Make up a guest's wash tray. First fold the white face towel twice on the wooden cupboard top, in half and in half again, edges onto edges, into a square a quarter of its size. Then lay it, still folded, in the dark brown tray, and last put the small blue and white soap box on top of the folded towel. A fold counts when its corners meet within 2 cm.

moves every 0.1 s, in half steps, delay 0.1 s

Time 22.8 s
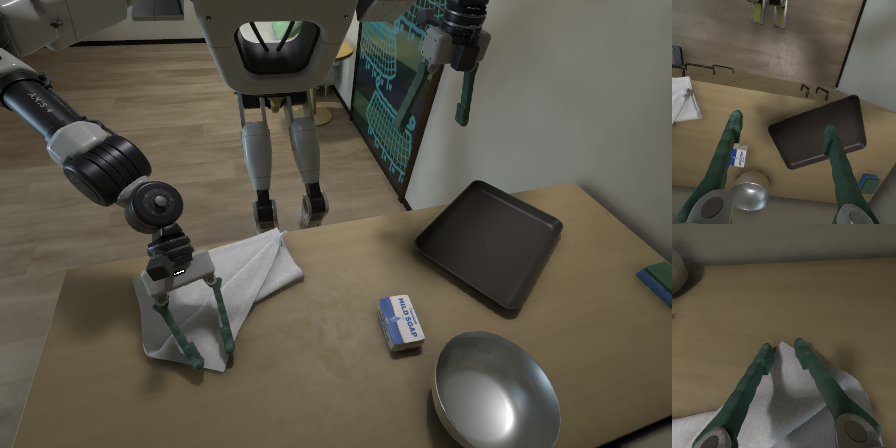C548 R459638299540564435415500448034e367552380 L552583396500600500596500528124e596491453

R500508500
hold
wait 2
R499508502502502501500
R498508499501502503494
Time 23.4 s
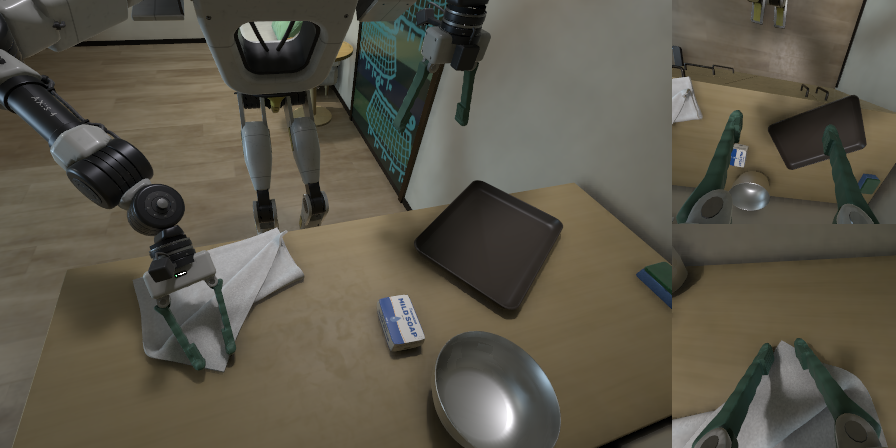C548 R460639299540564435415500448034e367553380 L552583396500600500596500528124e596491453

R498510499
R496510499502500501490
hold
R494510500502500501492
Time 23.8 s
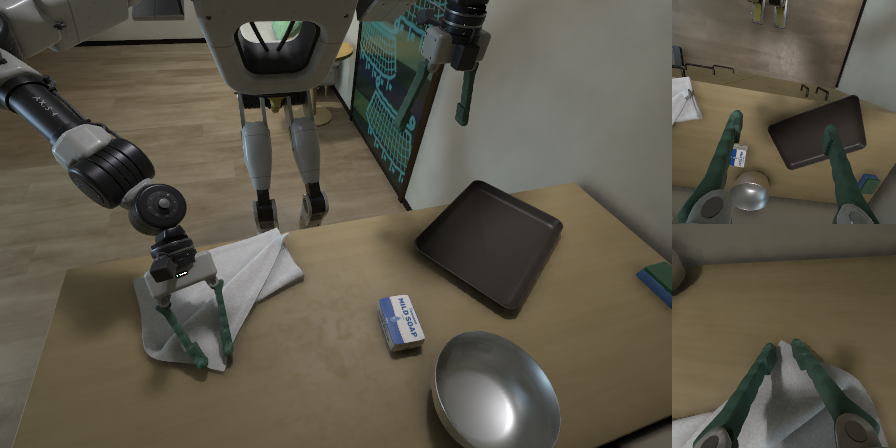C548 R460639299539564434414500448024e367553380 L553583396500600500596500528124e596491453

hold
R496510499502500501493
R496512499
R496510500500500500497
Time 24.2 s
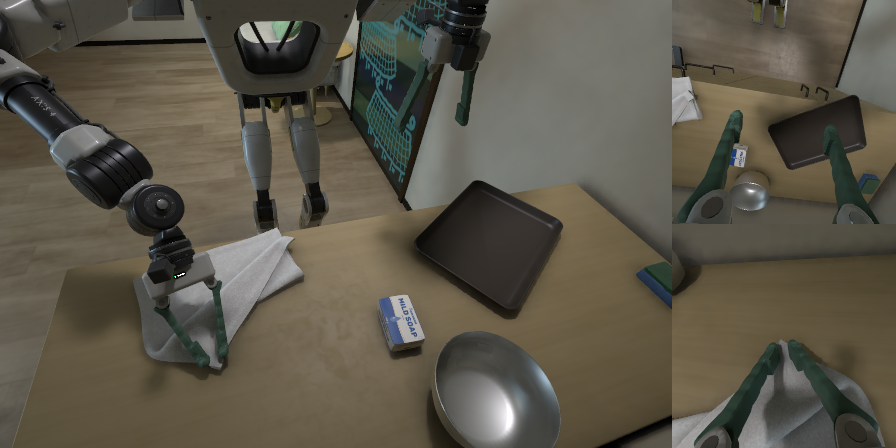C548 R459639299540565435414500448010e367553380 L552583396500600500596500528124e596491453

R494512500
R494512498501500503495
hold
R496512499
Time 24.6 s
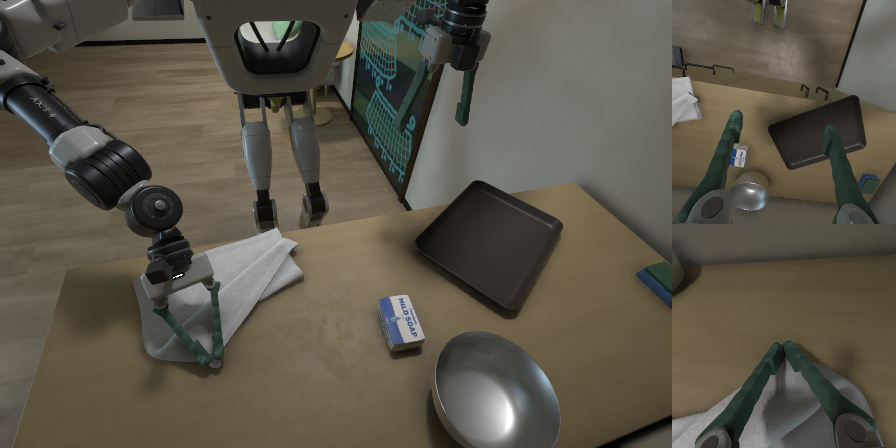C548 R458639299540564434414500448002e367553380 L552583396500600500596500528124e596491453

R494512498
hold
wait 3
R496492499500500500540
R496482500
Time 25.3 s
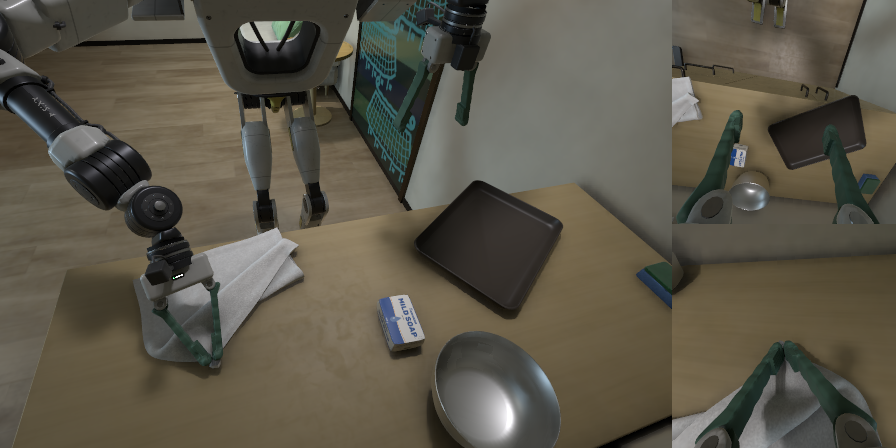C548 R458639299540565435414500448001e367553380 L553583396500600500596500528124e596491453

R501480503
R506486507
R504500506
R502516501
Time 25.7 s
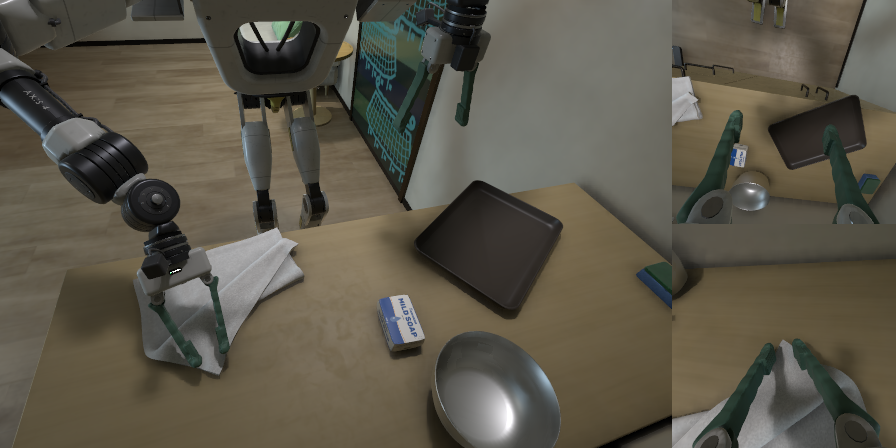C548 R458636299540564435414500448034e365551381 L552583396500600500596500528124e596491453

R500524500
R500522500
R500514500
hold
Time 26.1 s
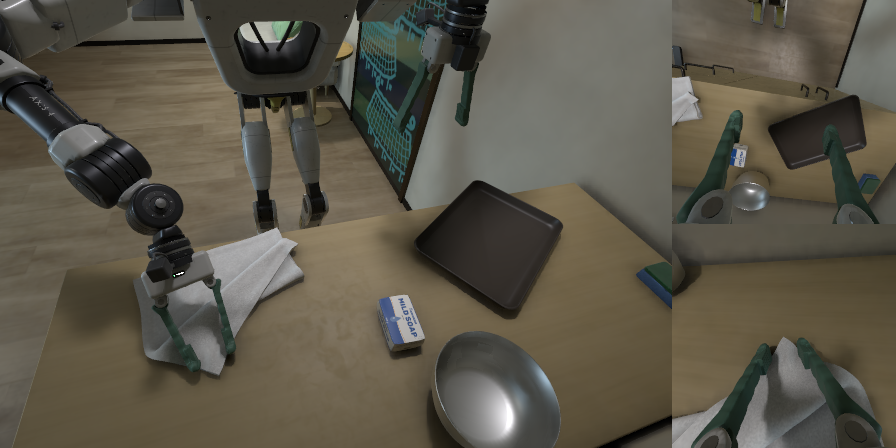C548 R459639299540564434414500448041e366553381 L552583396500600500596500528124e596491453

hold
hold
R499514502502500501490
R497514501504500501490
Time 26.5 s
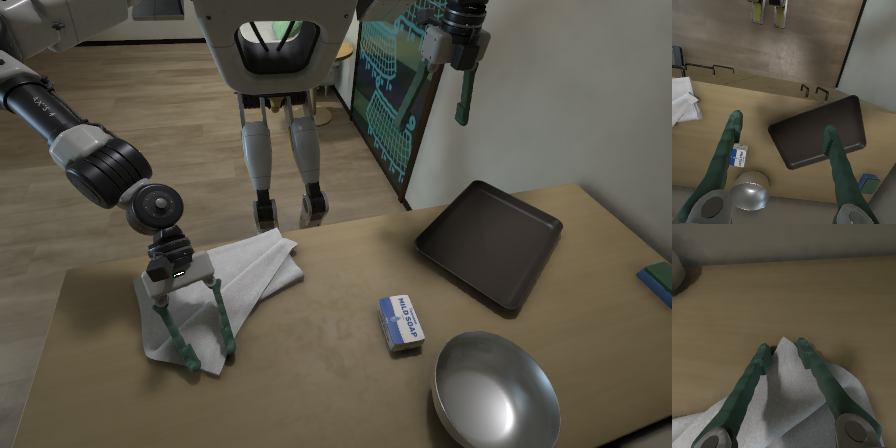C548 R459639299540564434414500448041e366553381 L552583396500600500596500528124e596491453

R498514499504498501490
R496514499502498501490
R496512500502500501490
R494512500501500503490
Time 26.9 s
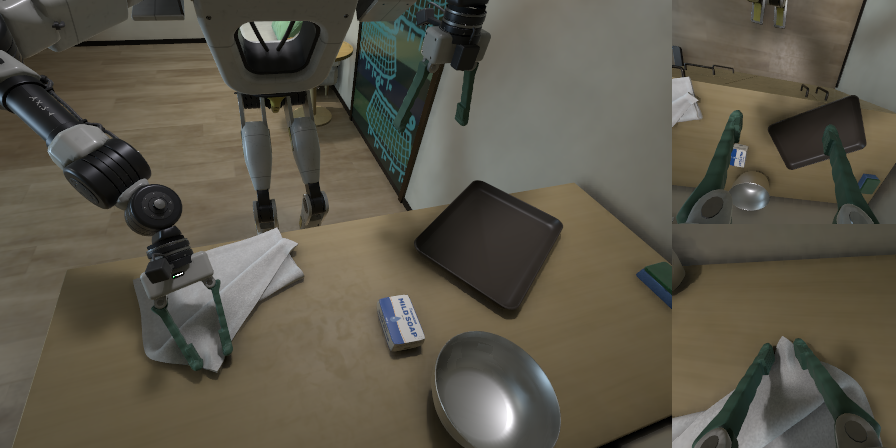C548 R458639299540564435415500448031e366553381 L552583396500600500596500528124e596491453

R494512498501500503490
R494512498502500501490
R494512498502500501490
R494512500502500501492
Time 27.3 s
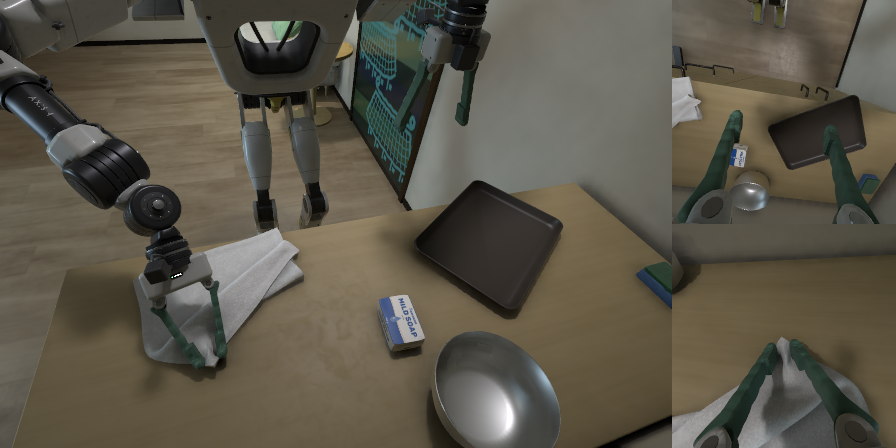C548 R458639299539565435414500448015e366553381 L552583396500600500596500528124e596491453

R496512500502500501494
R496510500
hold
hold
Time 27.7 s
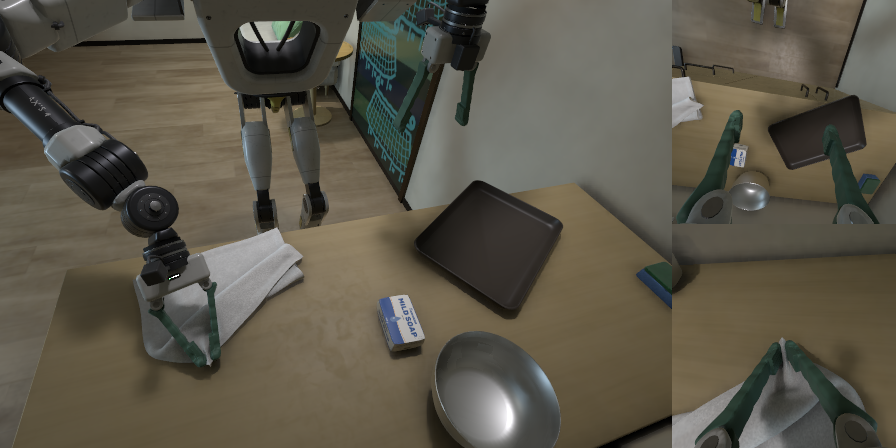C548 R457639298540565435414500448005e366553381 L553583396500600500596500528124e596491453

R495482502
R489462506500500500490
R478440513500500500500
R469430524
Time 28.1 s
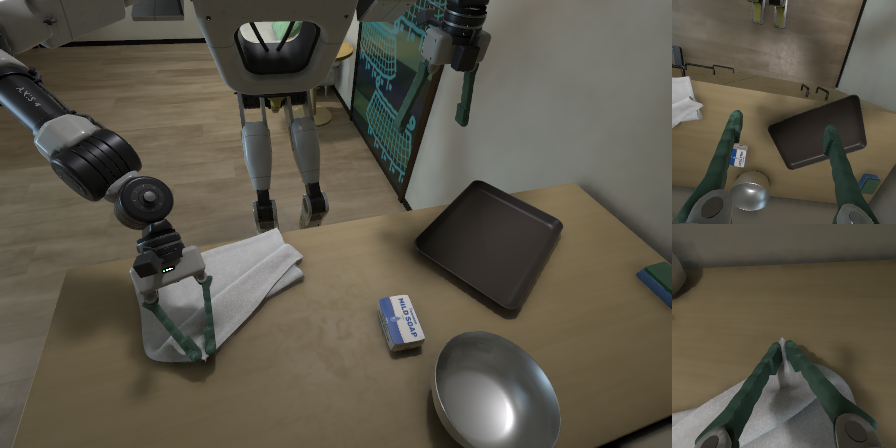C548 R455634300539565435414500448004e363551381 L552583396500600500596500528124e596491453

R460430532
R453440538
R445452543e436464533
R439468547
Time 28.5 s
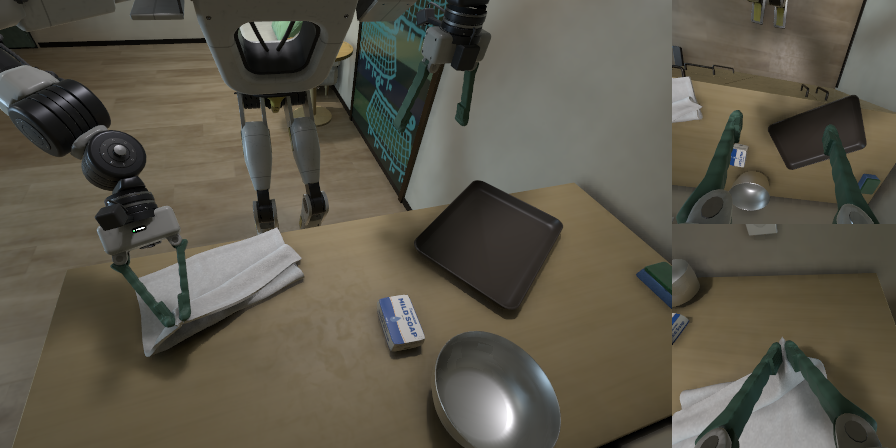C548 R446619307539565435414500448004e351543386 L553583396500600500596500528124e596491453

R444482545
R456494536
R476498518
hold
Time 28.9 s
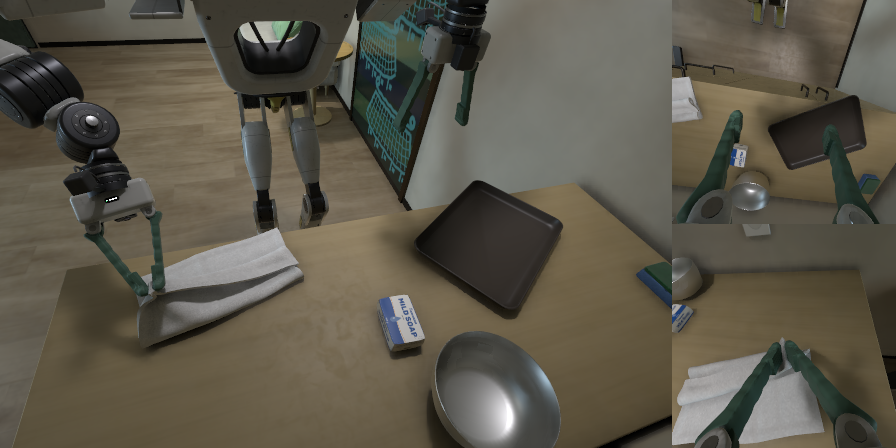C548 R435616316539565435414500448004e338540395 L552583396500600500596500528124e596491453

hold
hold
hold
R499500502
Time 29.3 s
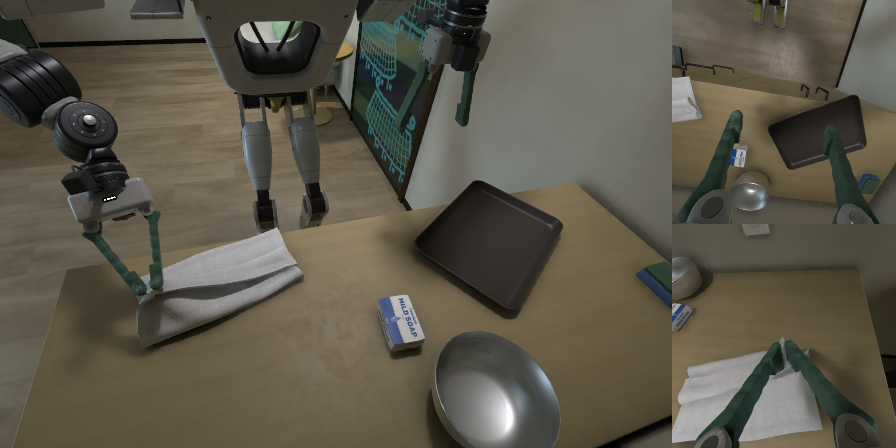C548 R435616316539565435414500448004e337540395 L552583396500600500596500528124e596491453

hold
hold
hold
hold
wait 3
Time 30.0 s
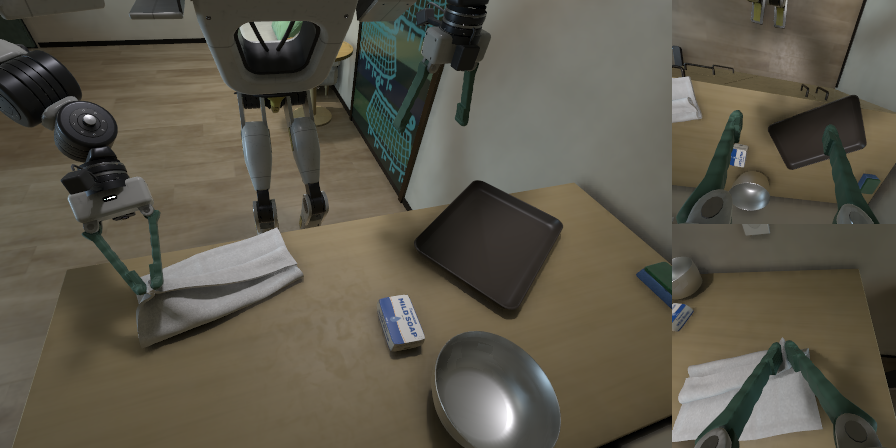C548 R435616316539565435415500448004e337540395 L553583396500600500596500528124e596491453

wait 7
R484508513
R466516526
R455530534
R453544538
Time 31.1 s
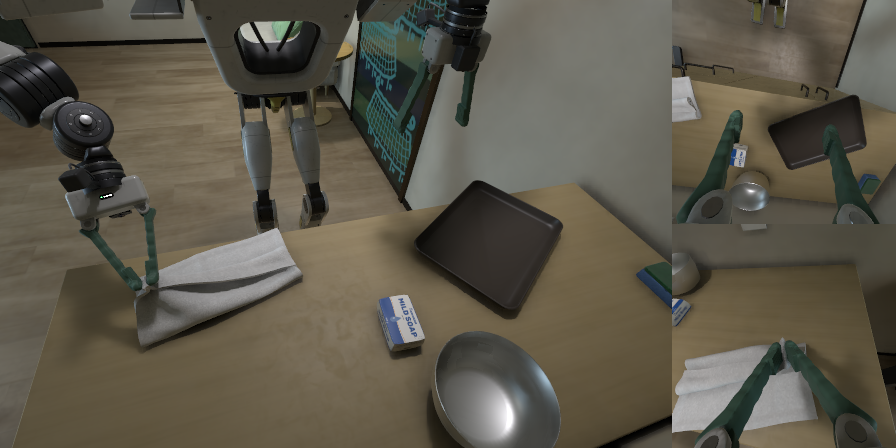C548 R430618320539565435415500448004e334541398 L553583396500600500596500528124e596491453

R460556532
R470562523
R482556514e494520509
R491544507e500510500
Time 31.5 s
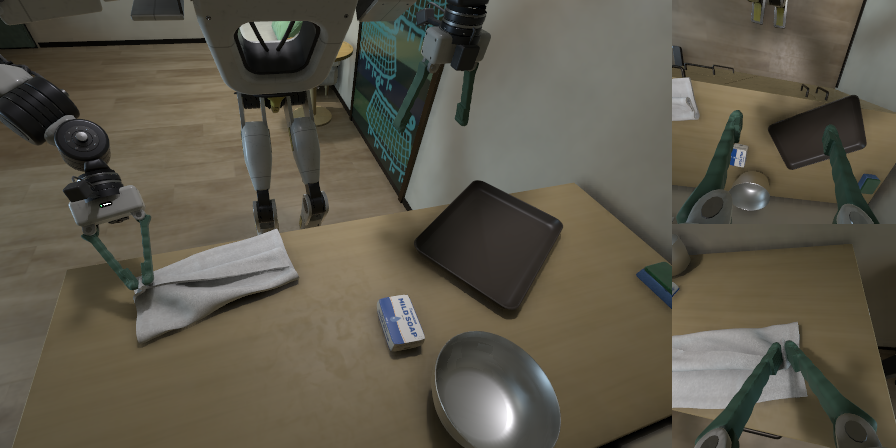C548 R422631327539565435415500448004e327546405 L552583396500600500596500528124e596491453

R497524503e503508499
hold
hold
R500500500
hold
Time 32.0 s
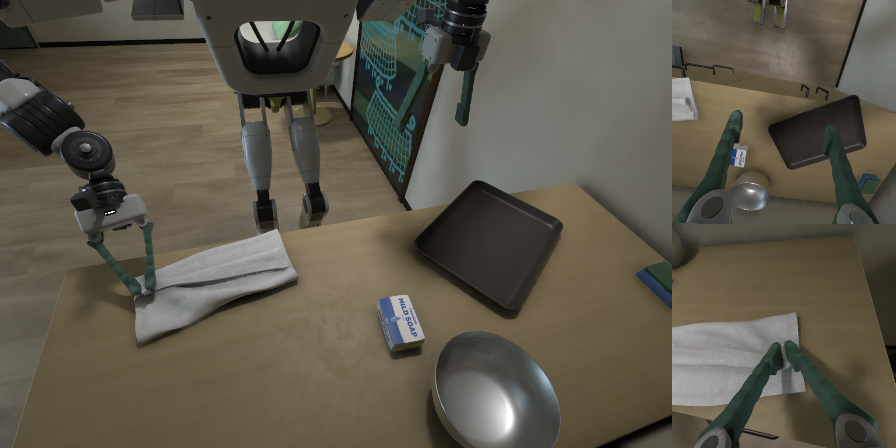C548 R421635327539565435415500448004e328548405 L552583396500600500596500528124e596491453

hold
hold
hold
R500502500
R501504498500500500522
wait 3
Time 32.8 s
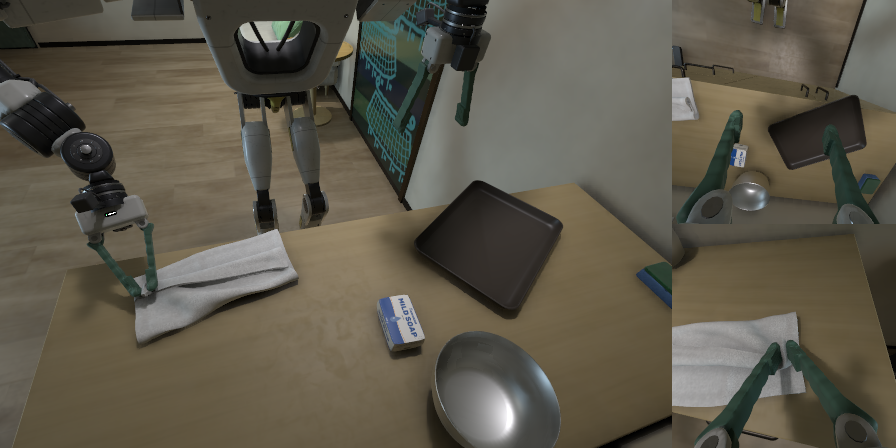C548 R422636327539565435415500448012e328548405 L552583396500600500596500528124e596491453

hold
hold
R500496500500500500513
R500474500
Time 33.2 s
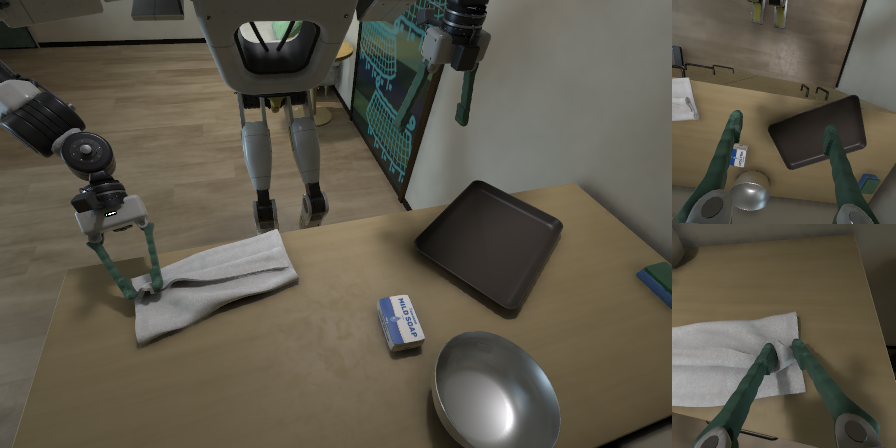C548 R422636327539565435415500448026e328548405 L552583396500600500596500528124e596491453

R504452501502500501528
R524452505509504504500
R545466505518508509540
R564488506525510514535e593460421
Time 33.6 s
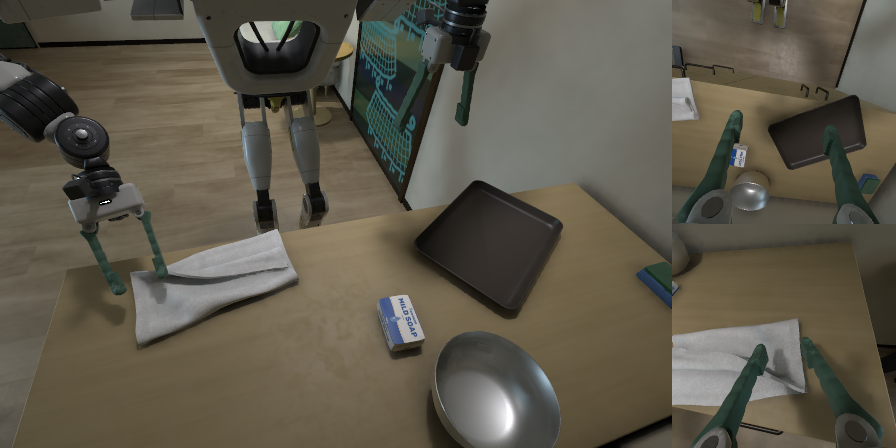C548 R424628328538567437414501449059e328545404 L552583396500600500596500528124e596491453

R575504506530512516540
R579510507532514517536
R577510511531514519500
R577512513533514519500
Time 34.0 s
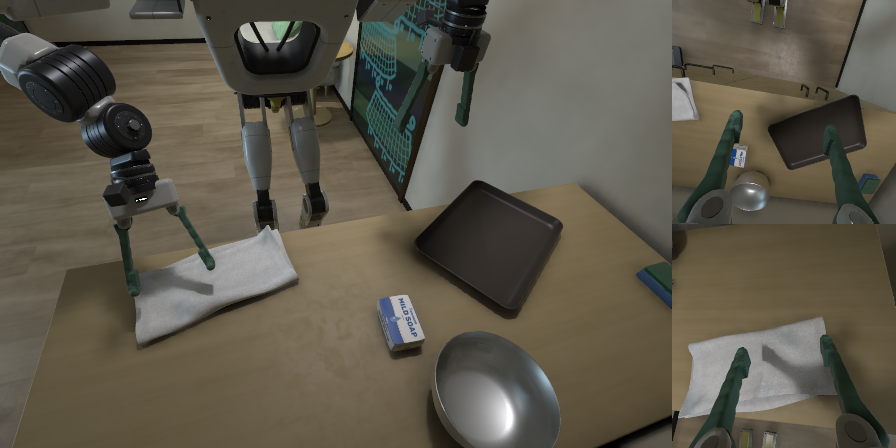C548 R439627329526582450410502456117e351537387 L552583396500600500596500528124e595491452

R573514511532514517500
R552530510521510512500e600496475
R528544506510504506500
R505542510
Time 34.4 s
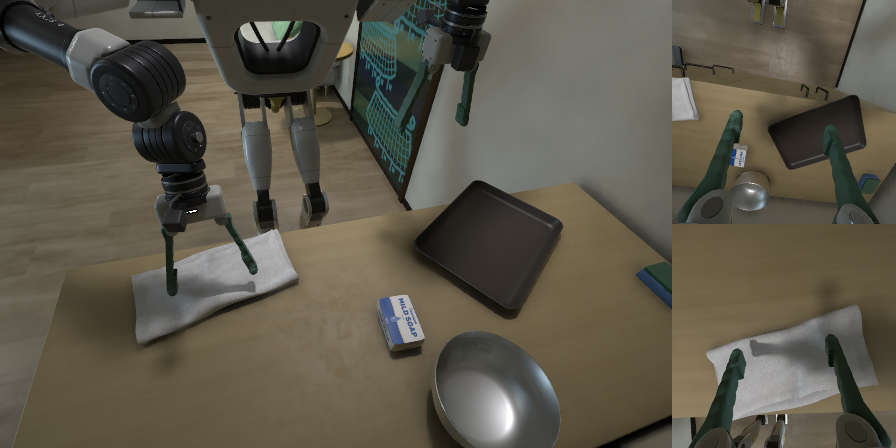C548 R454631331513593467406500465124e378534377 L553583396500600500596500528124e595491452

R493532519
R487518534
R484504545
R481494553
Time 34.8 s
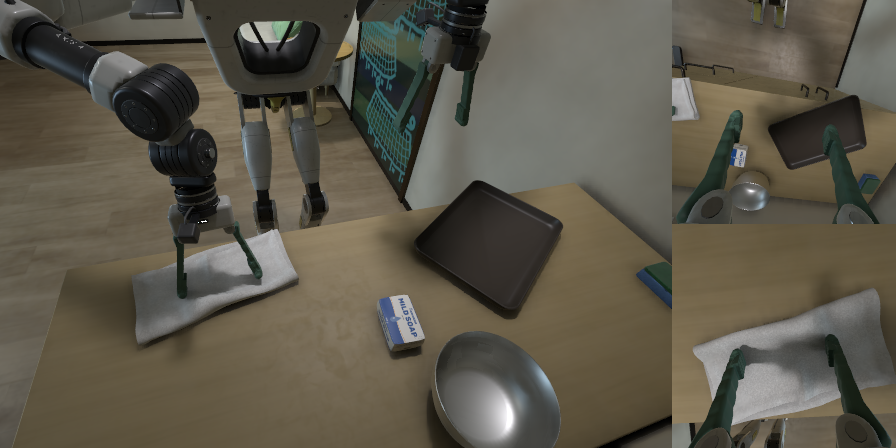C548 R453638335512594468406500465124e379538376 L552583396500600500596500528124e596491453

R478486556
R479472554e478476506
R484458545502500501481
R507440531502498501500
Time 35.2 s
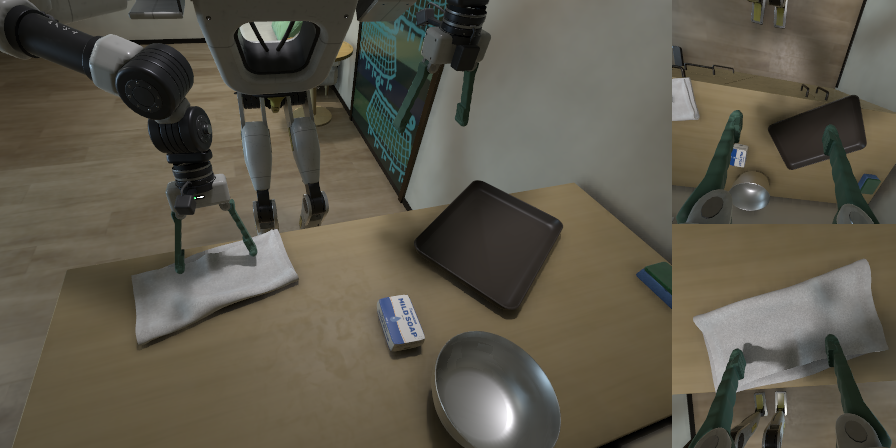C548 R449635347512594468406500465124e372536378 L552583396500600500596500528124e596491453

R535434516502494501460
R567464509503490503460
R593500509505488504460
R603516510504486501460e599506487
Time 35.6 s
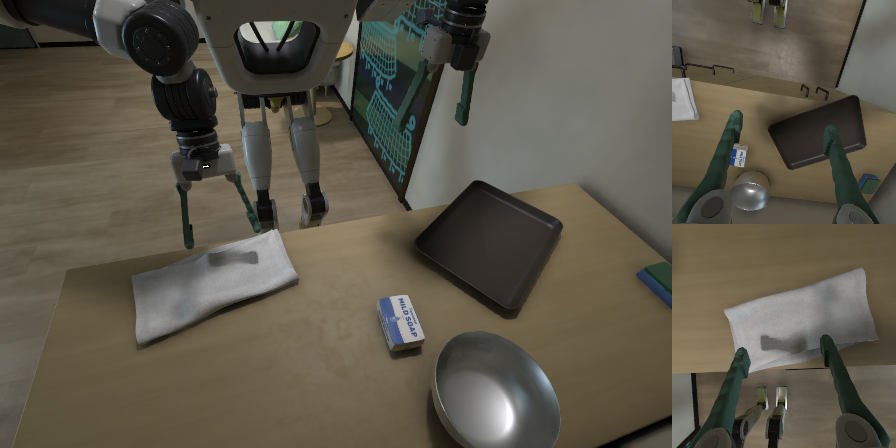C548 R456624352513594469408500461104e378529377 L552583396500600500596500528124e596491453

R597514510502486501460e586502493
R572510509502488501460
R548506508502492501471
R524504505
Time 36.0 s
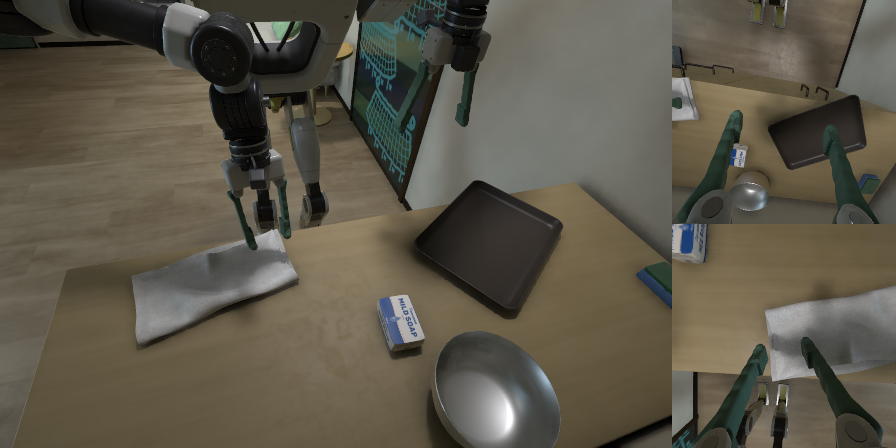C548 R476627354514595473412499452046e397530375 L553583396500600500596500528124e595491453

R506502500
hold
hold
R495524496499500497500
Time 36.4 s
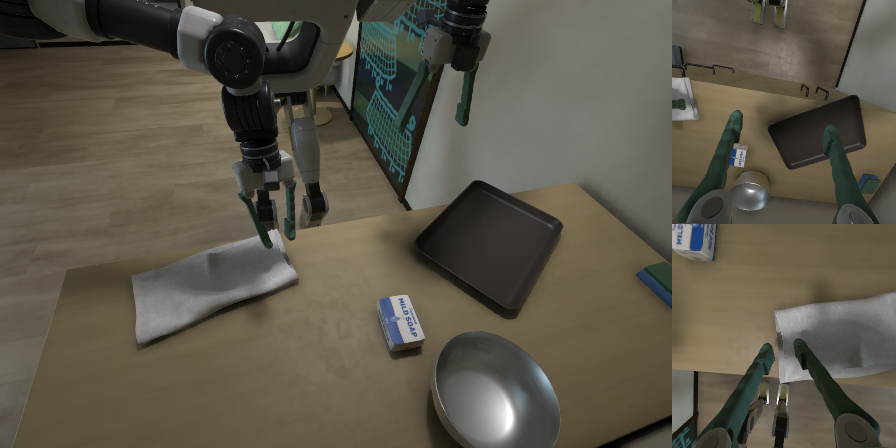C548 R479627355514595473413500451032e400531375 L553583396500600500596500528124e596491453

R492548493
R492548493
R496536494500498500500
R498528499
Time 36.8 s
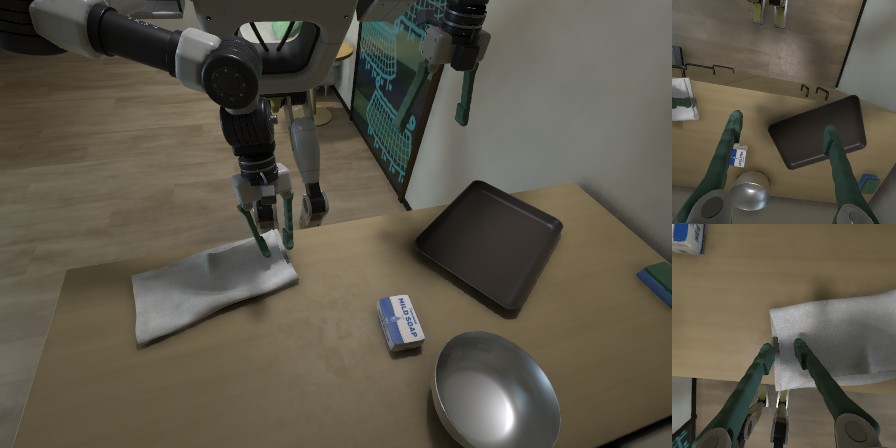C548 R478635353515595473413500451032e398536374 L552583396500600500596500528124e596491453

R499522502
R500512500
hold
hold
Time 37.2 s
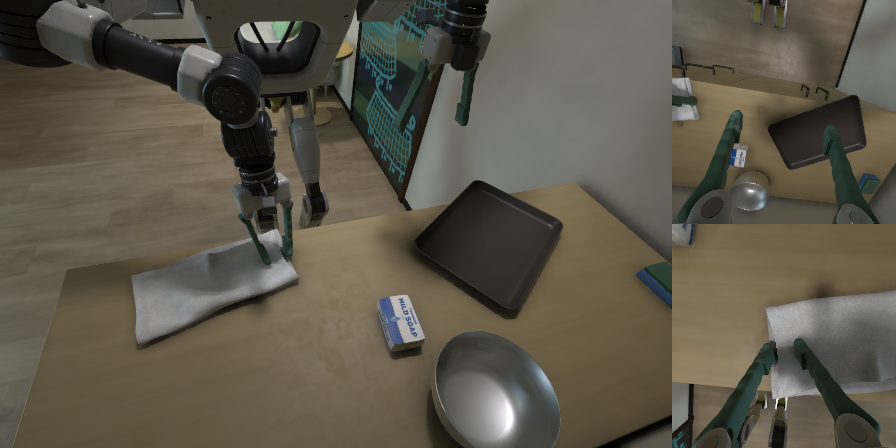C548 R478639353515595473413500451032e398539374 L552583396500600500596500528124e596491453

R500504500
R500506500
R499508502
hold
R500508500
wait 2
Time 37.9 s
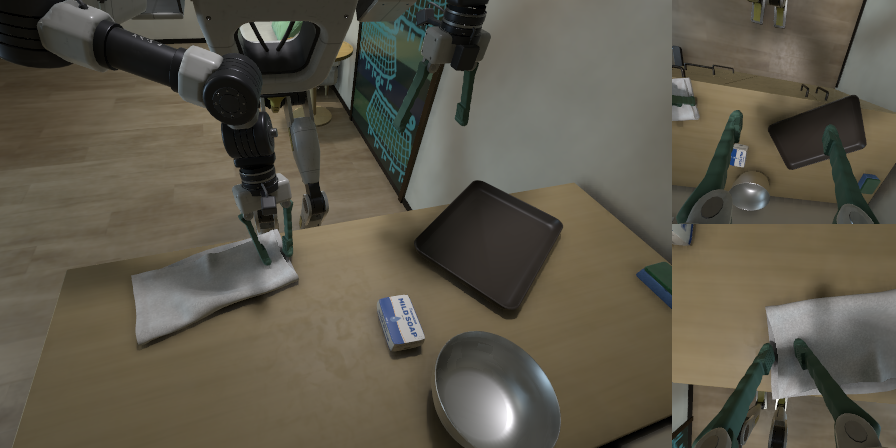C548 R478640353515595473413500451032e399539374 L552583396500600500596500528124e596491453

R498508499501502498494
hold
R494508498503500499490
hold
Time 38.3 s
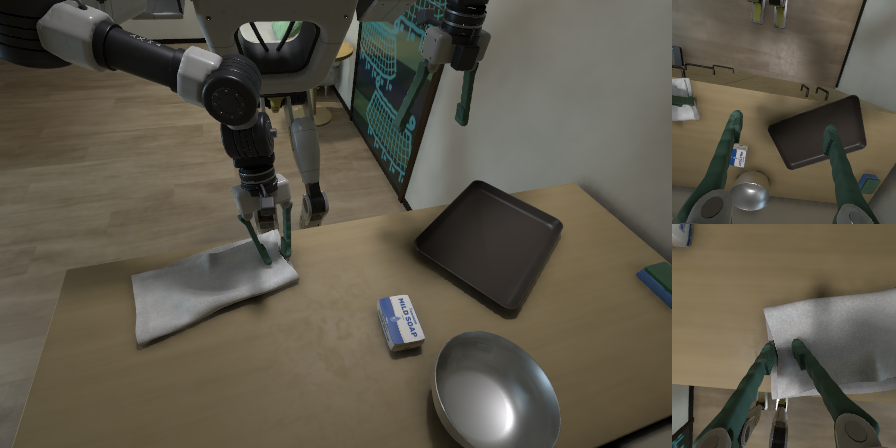C548 R478640353515595473413500451023e398539374 L552583396500600500596500528124e596491453

R496506499502500501493
R494508498500500500500
R494506498501500498495
R494506498
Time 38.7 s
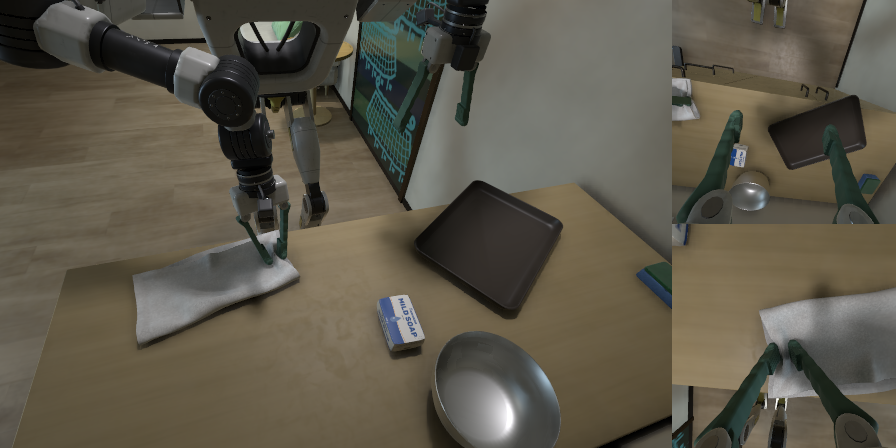C548 R477640352515595473413500451012e397539374 L553583396500600500596500528124e596491453

R494508498500500500497
hold
R494506500
R493508497
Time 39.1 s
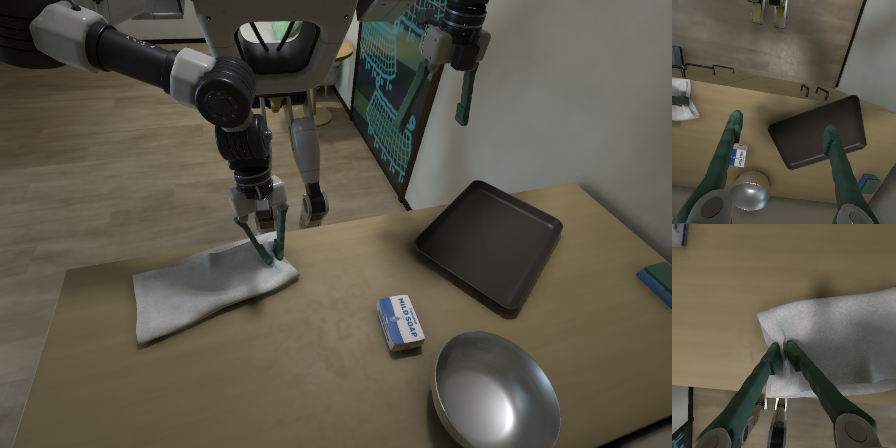C548 R476640352515595473413500451006e396540374 L553583396500600500596500528124e596491453

R493508497
R493508497
R493508497
hold
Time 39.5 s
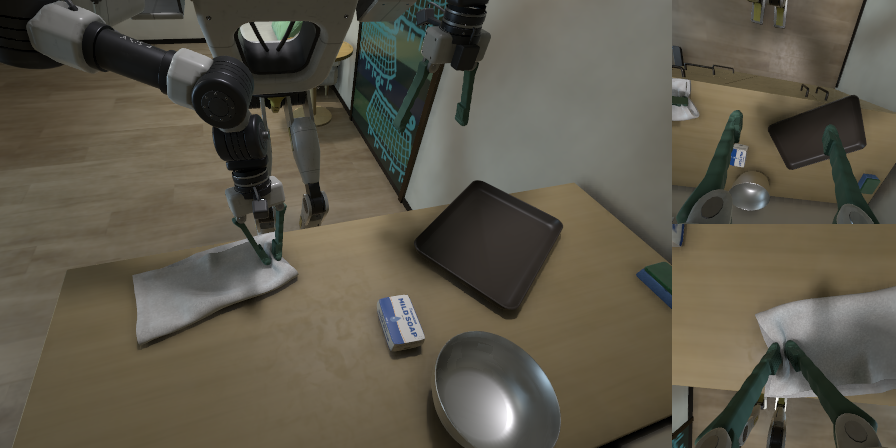C548 R475640352516595473413501451006e395540374 L552583396500600500596500528124e596491453

hold
hold
R501490498
R503480499
R511474500503500497500
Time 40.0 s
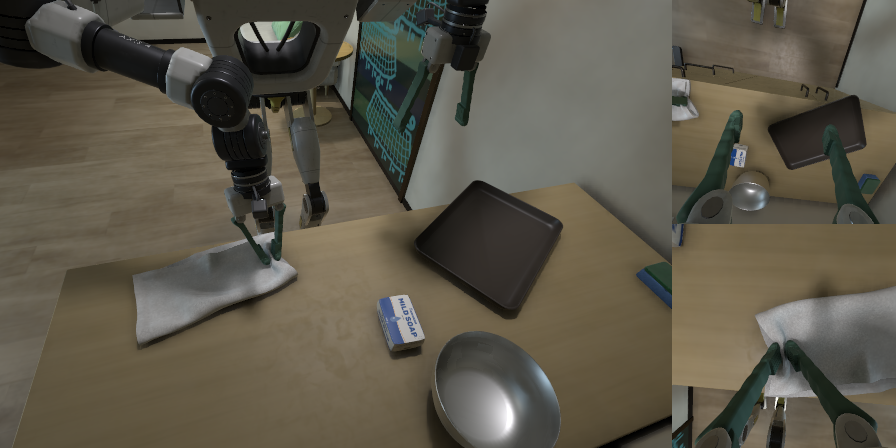C548 R475639352515595473413500451007e395539374 L552583396500600500596500528124e596491453

R518472503504502495500
R522472504504502495500
R522476504504502495500
R514486501
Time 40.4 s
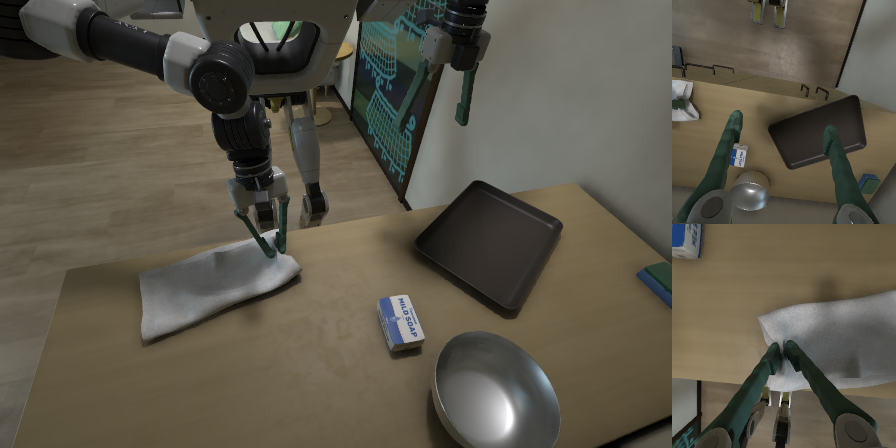C548 R478634352518595475412504452007e396536375 L552583396500600500596500528124e596491453

hold
hold
hold
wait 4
R526500504501504498500 L500500500500514500500e494488504
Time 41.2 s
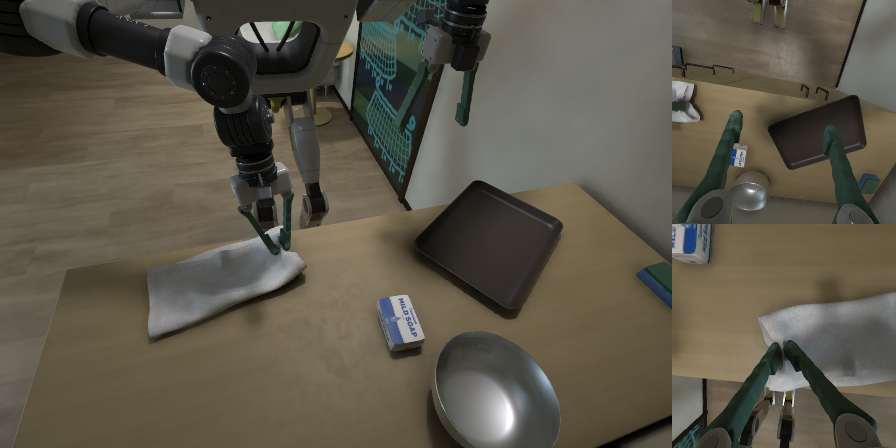C548 R480632352519595476412506453006e396536375 L552583396500600500596500528124e596491453

R555500508502508494500 L500500500500530500500e488476508
R573500511503510493500 L502500501500546500500
R579498512502510490500 L502500501500560500500e493486506
R583498513502510490500 L500502500500572500500
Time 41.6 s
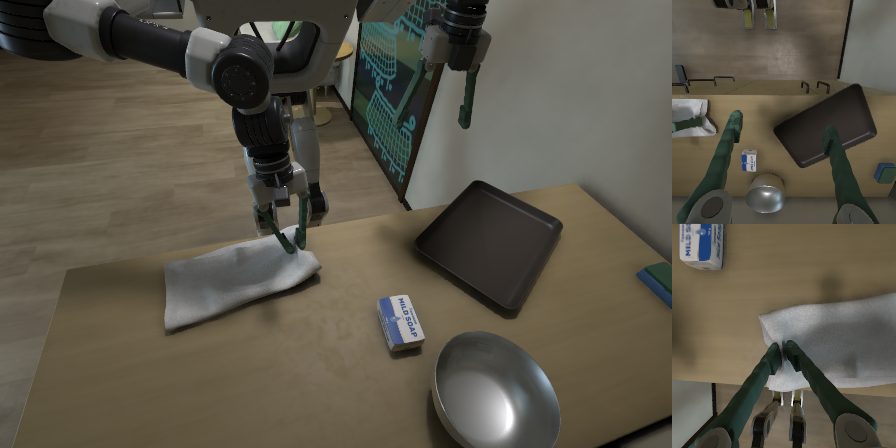C548 R490632354521595477410509457006e404537375 L552583396500600500600500507124e594488454

R582498515504510491500 L498500499500578500500
R577498513504510491500 L500500500500580500500
R571498511501510492500 L500500500500582500500
R563498510501510492500e549502513 L500500500500582500500
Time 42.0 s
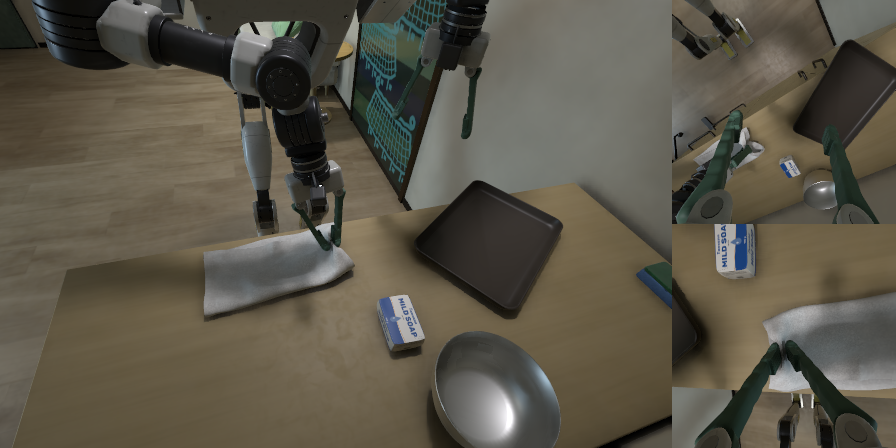C548 R508632356526594477408517464006e418540377 L553583396500600500587500450124e593486454

R558498510501508492500 L500500500500582500500
R555498507501506492500 L500500500500582500500
R554496506501508492500 L500500500500580500500
R541482505499508491500 L500500500500580500500e502500501
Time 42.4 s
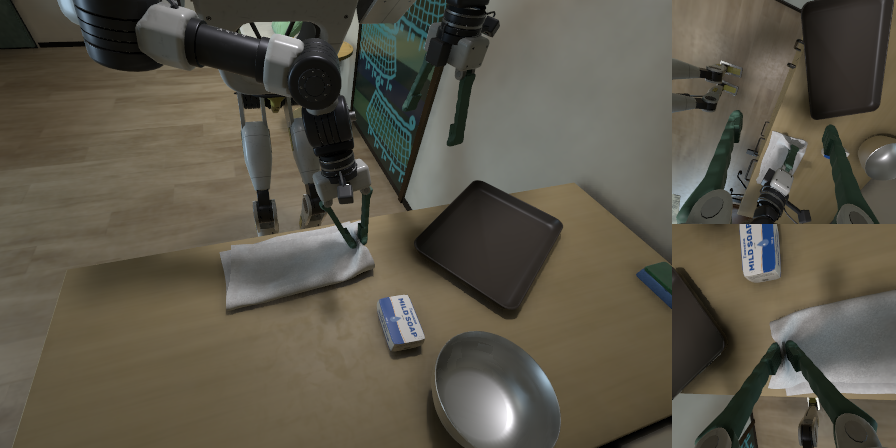C548 R521631358529593477407522471006e428541380 L552583396500600500540500408124e592484455

R523466502499508491500 L500500500500582500500e508510497
R491456494498506493500 L500500500500582500500
R464454488498504495500 L500500500500582500500
R452454486498504493500 L498498499500582500500e500502500
